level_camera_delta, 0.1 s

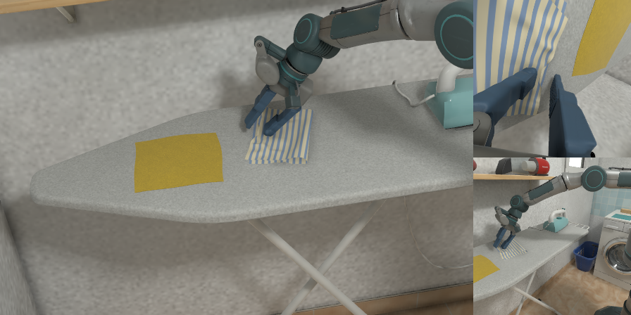R -22 841 1292, -56 82 9, -82 -57 6, 28. Camera 1749, -4 58 81, 100 7 0

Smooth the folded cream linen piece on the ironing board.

R491500496503500500501
